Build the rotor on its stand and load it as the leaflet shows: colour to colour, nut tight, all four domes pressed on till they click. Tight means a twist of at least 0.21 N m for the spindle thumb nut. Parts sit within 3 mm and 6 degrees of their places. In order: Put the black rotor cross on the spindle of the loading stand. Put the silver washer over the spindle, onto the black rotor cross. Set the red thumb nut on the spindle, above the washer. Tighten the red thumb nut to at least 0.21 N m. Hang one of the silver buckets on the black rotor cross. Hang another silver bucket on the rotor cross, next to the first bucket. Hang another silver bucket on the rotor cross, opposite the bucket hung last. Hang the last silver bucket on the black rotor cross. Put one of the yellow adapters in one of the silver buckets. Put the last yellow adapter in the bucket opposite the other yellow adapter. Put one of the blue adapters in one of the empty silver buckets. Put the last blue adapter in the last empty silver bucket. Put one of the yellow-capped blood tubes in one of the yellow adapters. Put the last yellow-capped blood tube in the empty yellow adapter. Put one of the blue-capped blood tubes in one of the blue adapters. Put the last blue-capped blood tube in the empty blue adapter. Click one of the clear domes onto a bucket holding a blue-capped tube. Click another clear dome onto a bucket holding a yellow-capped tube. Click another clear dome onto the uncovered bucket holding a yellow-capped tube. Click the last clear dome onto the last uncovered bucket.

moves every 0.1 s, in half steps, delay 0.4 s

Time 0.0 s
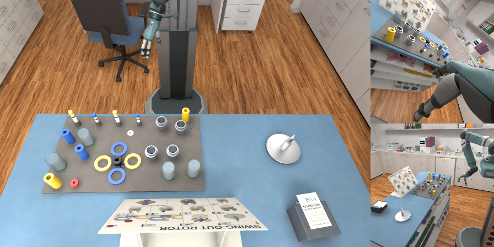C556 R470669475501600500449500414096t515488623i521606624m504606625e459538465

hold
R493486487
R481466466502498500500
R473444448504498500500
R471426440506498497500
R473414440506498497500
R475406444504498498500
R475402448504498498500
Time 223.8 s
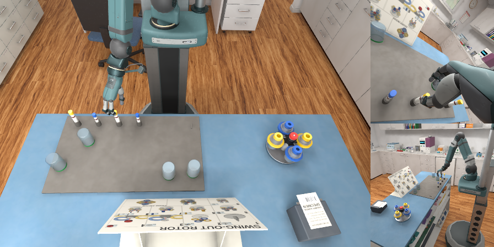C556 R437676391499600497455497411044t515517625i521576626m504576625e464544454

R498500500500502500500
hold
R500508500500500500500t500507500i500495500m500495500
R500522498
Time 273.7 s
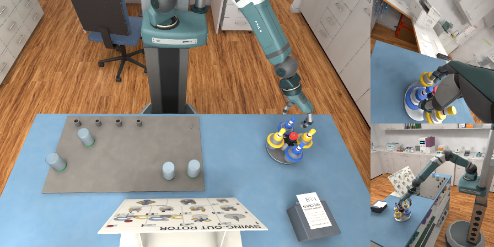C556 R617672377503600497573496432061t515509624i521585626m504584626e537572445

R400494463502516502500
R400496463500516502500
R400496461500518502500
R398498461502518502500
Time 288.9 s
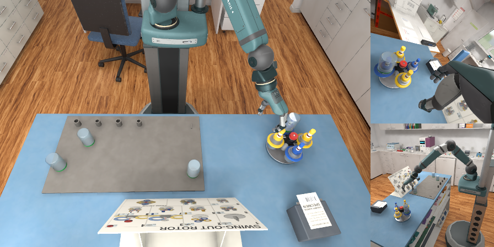C556 R579656361501600500556499417062t515509625i521585626m504585626e519556445

R402536457500518500500
R400536457500520500500
R400536457500520500500
R400536455500518500500
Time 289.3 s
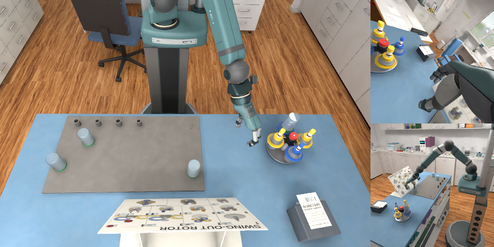C556 R558664352500600500544500410062t515509625i521585626m504585626e512557440

R402538457500518502500
R402540457500518500500
R416540463498514500500
R444542477498510500500
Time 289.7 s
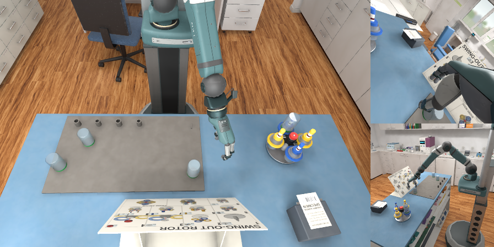C556 R537672343500600500530500405062t515509625i521585626m504585626e505561433

R469532489
R488514495
R496502498500500500500
hold
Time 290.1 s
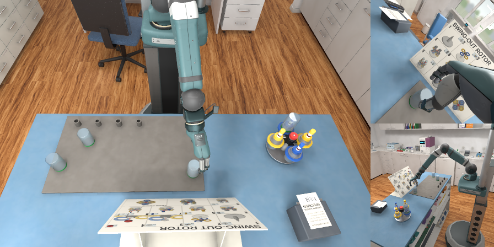C556 R519681335500600500519500402062t515509625i521585626m504585626e498567426

hold
hold
hold
R500500500
R500502500
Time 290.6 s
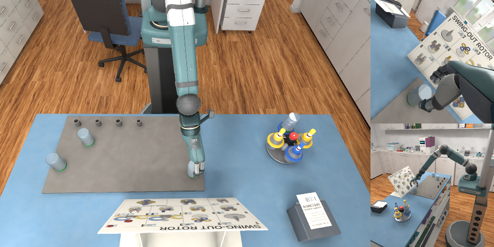C556 R516684334500600500517500402062t515509625i521585626m504585626e497570424

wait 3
R500514500
R500530500
R500536500
R500530500
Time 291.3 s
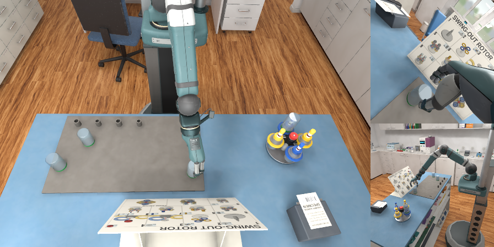C556 R516684334500600500517500402062t515509625i521585626m504585626e497570424

R500516502
hold
R500500500
hold
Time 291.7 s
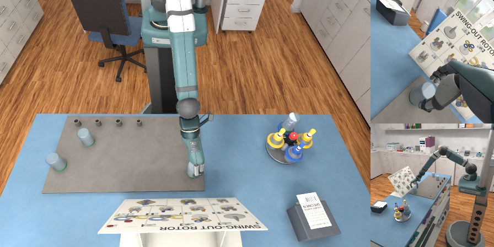C556 R516689334500600500517500402062t515509625i521585626m504585626e497573422

Rt500505500i500495500m500494500
Rt500511500i500489500m500488500
Rt500511500i500489500m500487500
Rt500509500i500495500m500494500
Rt500499500m500498499
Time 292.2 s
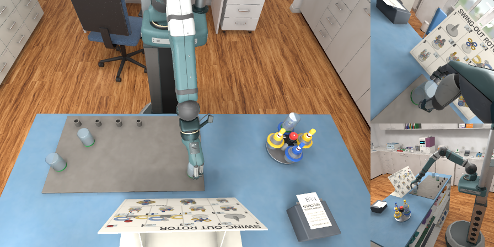C556 R517692334500600500518500402062t515509625i521585626m504585626e497574421

Rt501508499i500494499m500496498
Rt501517497i500489498m500493498
Rt502524495i500486497m500491498
hold
